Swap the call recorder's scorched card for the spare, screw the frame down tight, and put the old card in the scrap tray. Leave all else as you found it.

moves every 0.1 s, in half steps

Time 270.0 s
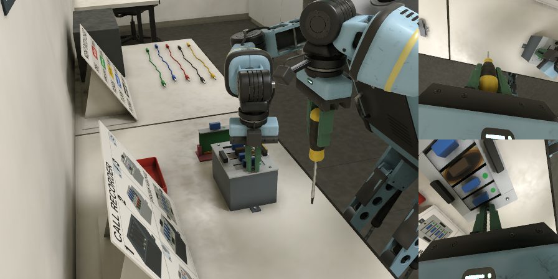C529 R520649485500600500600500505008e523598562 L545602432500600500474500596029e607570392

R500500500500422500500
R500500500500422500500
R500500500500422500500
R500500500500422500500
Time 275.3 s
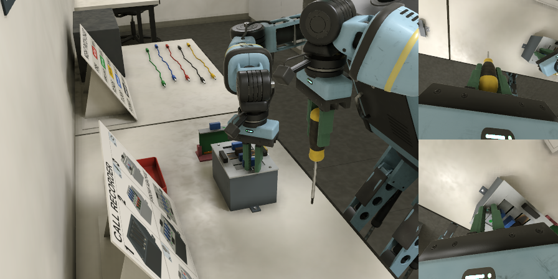C529 R521649484500600500409500541015e523593562 L545602432500600500474500596029e607570392

R500500500500514500500
R500500500500538500500
R500500500500554500500
R500500500500560500500
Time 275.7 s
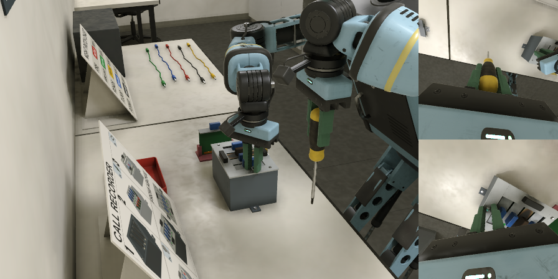C529 R521649484500600500418500558015e523594562 L545602432500600500474500596029e607570392

R500500500500562500500
R500500500500562500500
R500500500500560500500
R500500500500560500500
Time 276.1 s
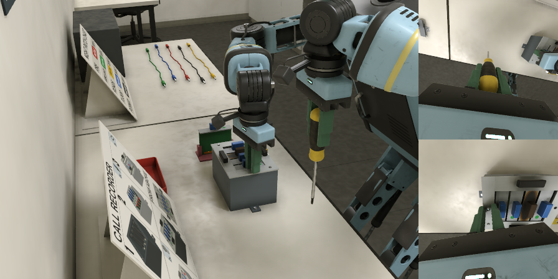C529 R520649484500600500458500591015e523594562 L545602432500600500474500596029e607570392

R500500500500560500500
R500500500500560500500
R501500502500560500500
R501500502500560500500
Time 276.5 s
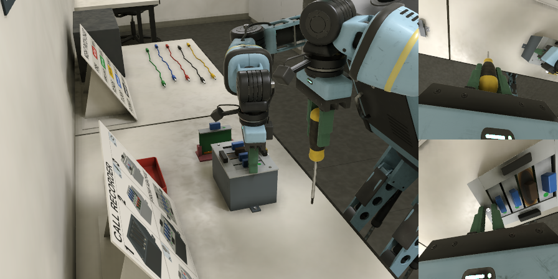C529 R520649484500600500504500600015e523595562 L545602432500600500474500596029e607570392

R500500500500560500500
R499500498498560501500
R501500497498560501500
R500500500500560500500
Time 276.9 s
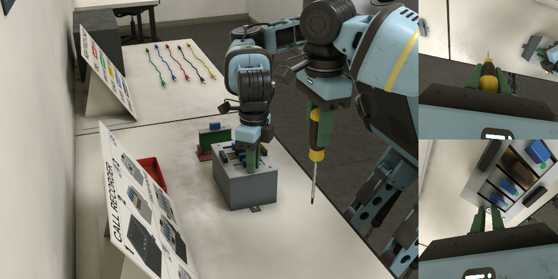C529 R520649484500600500548500588015e523596562 L545602432500600500474500596029e607570392

R500500500499560498500
R500500500499560498500
R500500500500562500500
R500500500500560500500
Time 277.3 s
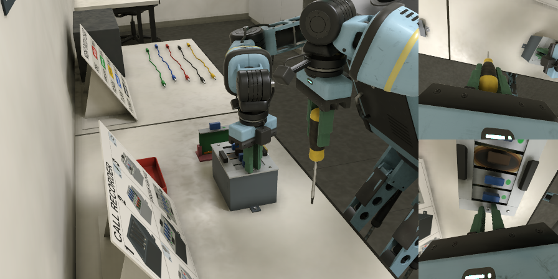C529 R520649484501600499582500557015e523596562 L545602432500600500474500596029e607570392

R500500500500560500500
R500500500500560500500
R500500500500562500500
R500500500500560500500
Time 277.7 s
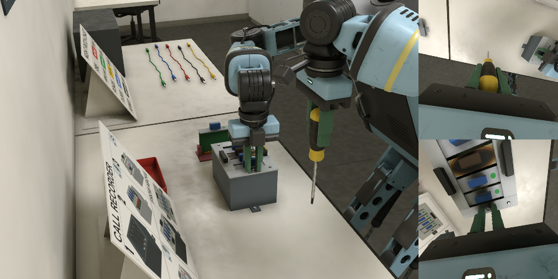C529 R520649484500600499598500519015e523597562 L545602432500600500474500596029e607570392

R500500500500560500500
R500500500500560500500
R501500502500560500500
R501500502500548500500
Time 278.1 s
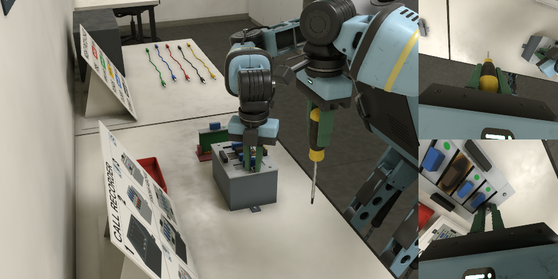C529 R520649485500600499596500473015e523598562 L545602432500600500474500596029e607570392

R500500500500522500500
hold
hold
hold
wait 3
